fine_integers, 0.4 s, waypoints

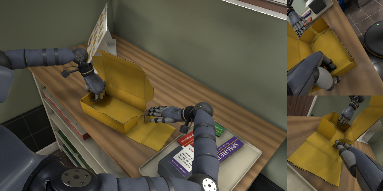R 569 -268 893, 3 17 -98, 16 97 17, 29, tips 55 104 74, 27 143 97, 4 153 101, -18 145 97, -40 121 87. L 556 103 919, 4 23 -97, 13 96 24, 4, tips 15 -32 123, 19 -51 122, 4 -51 122, -12 -51 120, -28 -54 109. Base. Camera -72 -450 1653, 69 31 -66, 44 -90 3
56854,-26800,89328,2615,31023,2726,2938,5517,10371,7449,2698,14299,9733,412,15319,10144,-1774,14496,9741,-3979,12125,8746,55615,10303,91863,2117,30837,3692,384,1489,-3213,12301,1877,-5051,12245,403,-5144,12174,-1172,-5136,12016,-2795,-5409,10916,0,0,0

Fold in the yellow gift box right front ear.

54333,-21279,89129,4676,30717,2753,2891,5576,10347,7450,2683,14382,9646,477,15209,10353,-1782,14527,9699,-3944,12265,8526,55688,10518,90487,2143,30937,3792,0,1902,-6493,10775,1963,-3779,11672,435,-4735,12021,-1160,-5034,11980,-2800,-5402,10916,0,-1,0
